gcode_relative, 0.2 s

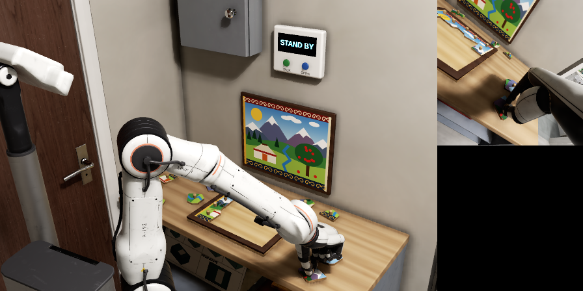R 449 -269 34, 5 0 -100, 98 -17 5, 0, tips 21 52 177, 23 80 179, 9 62 99, -14 57 88, -30 57 79. Base. Camera -583 -567 952, 78 44 -45, 47 -88 -5

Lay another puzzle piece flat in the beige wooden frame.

G91 G1 X1.0 Y1.5 Z12.9 A0.0 B0.0 C0.2 S0.5
M100 (middle) 0.0 0.0 -2.1
M100 (ring) 0.1 1.0 -2.3
M100 (little) -0.8 0.6 -1.6
